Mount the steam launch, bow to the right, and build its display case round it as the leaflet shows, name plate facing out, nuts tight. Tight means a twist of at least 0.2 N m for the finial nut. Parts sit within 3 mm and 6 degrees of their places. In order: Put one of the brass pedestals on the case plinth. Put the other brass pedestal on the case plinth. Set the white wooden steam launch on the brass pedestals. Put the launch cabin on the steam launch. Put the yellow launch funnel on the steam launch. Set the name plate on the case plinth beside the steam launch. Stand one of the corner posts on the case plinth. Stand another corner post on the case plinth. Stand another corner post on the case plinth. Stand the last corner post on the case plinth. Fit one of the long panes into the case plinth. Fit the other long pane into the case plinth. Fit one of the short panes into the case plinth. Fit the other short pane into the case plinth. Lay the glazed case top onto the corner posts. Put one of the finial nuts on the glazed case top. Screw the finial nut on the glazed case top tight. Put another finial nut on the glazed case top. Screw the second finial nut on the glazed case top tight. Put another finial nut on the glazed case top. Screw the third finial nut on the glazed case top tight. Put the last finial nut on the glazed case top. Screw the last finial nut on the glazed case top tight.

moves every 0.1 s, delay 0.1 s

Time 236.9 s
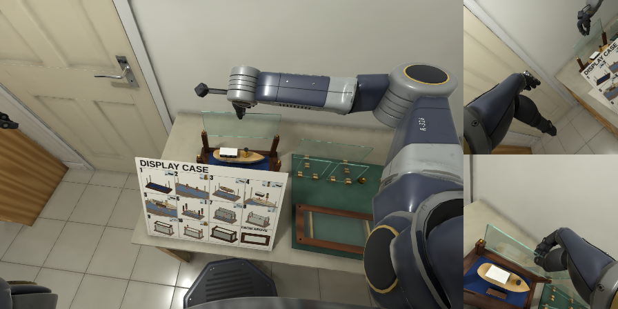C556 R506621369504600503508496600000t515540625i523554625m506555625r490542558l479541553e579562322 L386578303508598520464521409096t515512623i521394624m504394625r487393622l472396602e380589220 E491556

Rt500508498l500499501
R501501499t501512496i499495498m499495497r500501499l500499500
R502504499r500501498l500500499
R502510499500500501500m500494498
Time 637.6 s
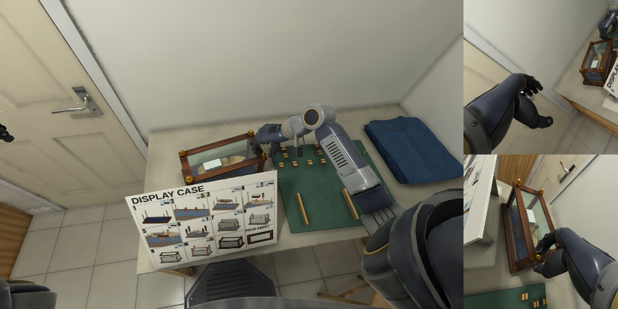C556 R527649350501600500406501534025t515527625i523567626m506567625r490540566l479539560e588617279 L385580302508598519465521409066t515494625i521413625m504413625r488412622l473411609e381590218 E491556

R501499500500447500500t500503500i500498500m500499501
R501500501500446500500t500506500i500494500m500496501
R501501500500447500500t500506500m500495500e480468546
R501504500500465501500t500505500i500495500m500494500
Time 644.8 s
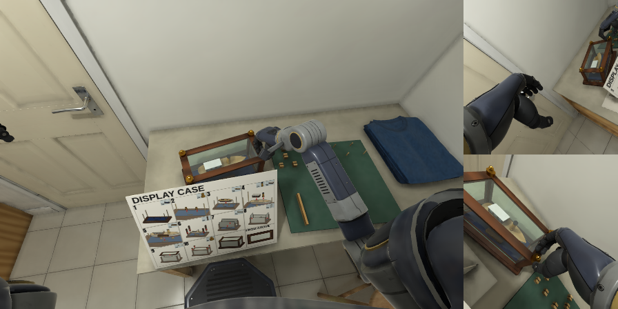C556 R527649350501600500439500580024t515527625i524567626m506566625r490541565l479539560e577626267 L385580303508598520465521409066t515494625i521413625m504413625r488412622l473411609e381590218 E491556

R503499499500447501500
R502498500500447501500
R501498500500447501500
R501499500500447501500
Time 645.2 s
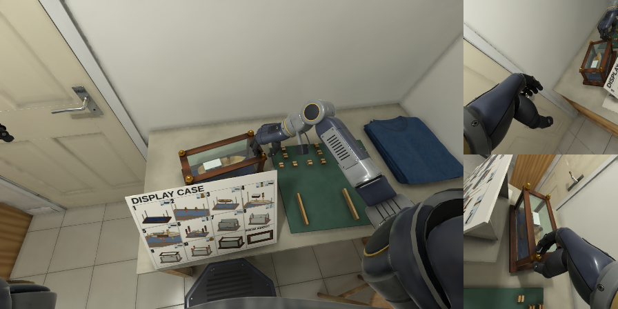C556 R527649350501600500401501511024t515527625i524567626m506566625r490541565l479539560e590614282 L385580302508598520465521409066t515494625i521413625m504413625r488412622l473411609e381590218 E491556

R501500500500447500500t500506500i500494500m500496500
R501500500500447500500
R501502500500454500500t500506500i500494500m500495501e478473539
R500506500500476500500t500501499i500498499m500500501
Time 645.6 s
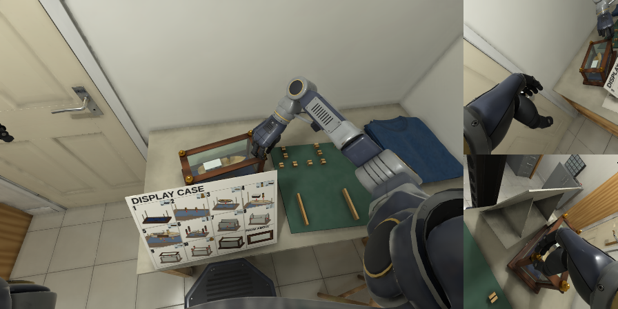C556 R528649350500600500424500436015t515532625i524561626m506563625r490541565l479539560e585601303 L385580302508598519465521409066t515494625i521413625m504413625r488412622l473411609e381590217 E491556

R501508499500502500500t501506498i499496499m500498499l500500499
R502508498500529500500t500501500i500499500m500500501
R503507499500547499500t501505499i499498500m500500501
R503507499500553499500t502512496i499496498m500497500r500500497l501501498e519530454
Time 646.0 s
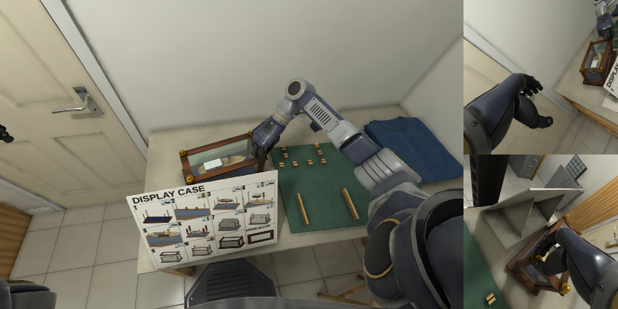C556 R527650351499600500414500448011t515533624i524558625m506559623r490541565l478539559e585601304 L385580302508598520465521409066t515494625i521413625m504413625r488412622l473411609e381590218 E491556

R502507499500554500500t502517494i499493497m500494499l501501497e513530451
R502507498499554500500r500500497e503531449
R501507498499554500500r500500497l500500498
R500507499499554500500l500500498
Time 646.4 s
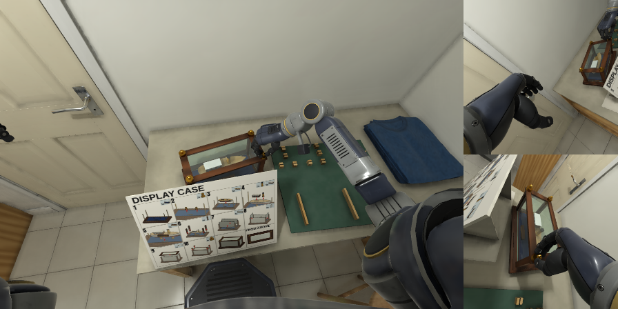C556 R527650351500600500403499526006t514536623i524557624m506557623r490541562l479540556e590614284 L385580303508598520465521409066t515494625i521413625m504413625r488412622l473411609e381590218 E491556

R500506499499554500500r500500497l500500498
R500506499500553500500
R499506500500553500500r500501497l500501498
R499506501499554500500
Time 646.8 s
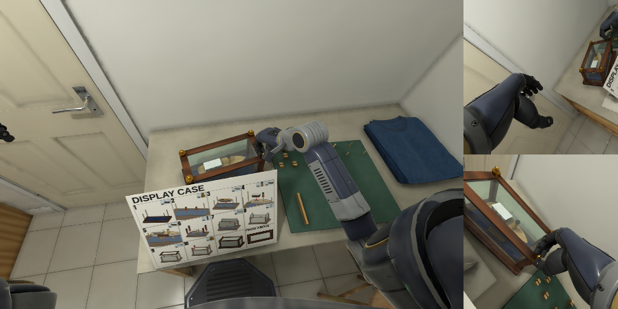C556 R527650351500600501452499587006t513536623i524557624m506557623r490541559l479540554e579626267 L385580303508598520465521409066t515494625i521413625m504413625r488412622l473411609e381590219 E491556

R500506501499554500500e475507504
R500506501499554501500m500497499r499501498l500501498e487500521
R500504501500547501500t502509497i499496499m500498499r500501499l500500499e491496529
R500499501500526500500t501502500i500499500m500499500r500500501l500500501
